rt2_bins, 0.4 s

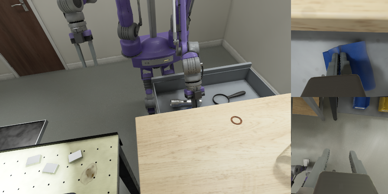R 417 -345 309, 26 0 -97, 0 -100 0, 40. L 594 103 51, 43 5 -90, 12 -99 0, 4. Camera 1061 -115 682, -71 -1 -70, 10 99 -12

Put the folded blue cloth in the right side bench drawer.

0 128 128 128 128 128 128 126 119 136 123 128 128 157 255
